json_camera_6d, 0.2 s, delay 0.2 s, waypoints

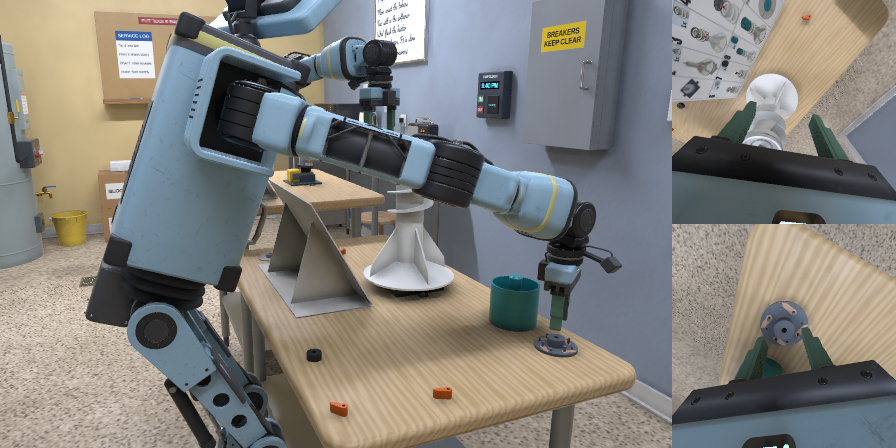R 444 188 1027, 1 97 24, -56 20 -80, 48. L 119 -248 1413, 2 97 24, 75 -17 64, 74. Base. Camera 494, -1 -97 -24
{"right": {"position": [0.444, 0.188, 1.027], "rotation": [0.830, 0.126, -0.544, -0.558, 0.202, -0.805], "gripper": 0.048}, "left": {"position": [0.119, -0.248, 1.413], "rotation": [-0.663, -0.168, 0.729, 0.748, -0.168, 0.642], "gripper": 0.074}, "base": [0.000, 0.000, 0.000]}

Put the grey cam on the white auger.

{"right": {"position": [0.444, 0.190, 1.027], "rotation": [0.830, 0.127, -0.544, -0.558, 0.201, -0.805], "gripper": 0.048}, "left": {"position": [0.080, -0.233, 1.478], "rotation": [-0.432, -0.207, 0.878, 0.902, -0.112, 0.417], "gripper": 0.062}, "base": [0.000, 0.001, 0.000]}
